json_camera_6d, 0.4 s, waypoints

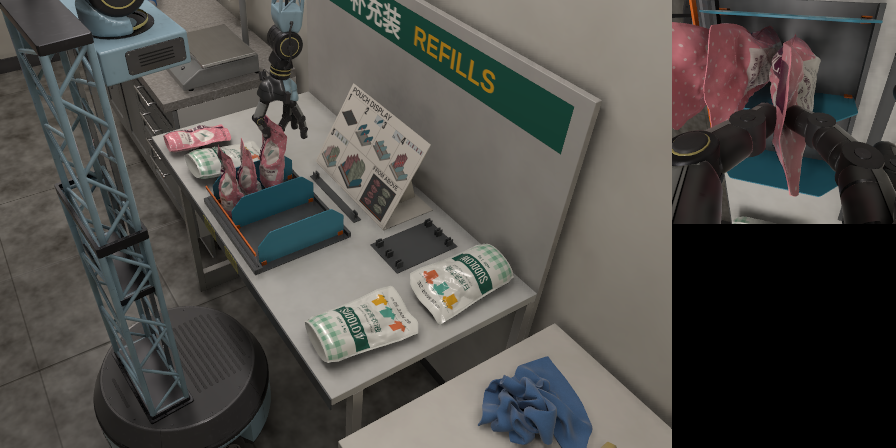R -191 -277 1907, -18 81 56, 84 -17 51, 1, tips 0 -15 177, 30 95 176, 0 9 180, -30 95 176. Camera 1301, 0 -75 -66
{"arm": {"position": [-0.191, -0.277, 1.907], "rotation": [-0.509, -0.565, 0.649, 0.841, -0.166, 0.515], "gripper": 0.001, "thumb": [0.000, -0.015, 0.177], "index": [0.030, 0.095, 0.176], "middle": [0.000, 0.009, 0.180], "ring": [-0.030, 0.095, 0.176]}}

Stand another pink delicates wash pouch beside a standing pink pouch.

{"arm": {"position": [-0.198, -0.238, 1.936], "rotation": [-0.509, -0.565, 0.649, 0.842, -0.171, 0.512], "gripper": 0.000, "thumb": [0.000, -0.003, 0.172], "index": [0.030, 0.095, 0.176], "middle": [0.000, -0.012, 0.171], "ring": [-0.030, 0.095, 0.176]}}
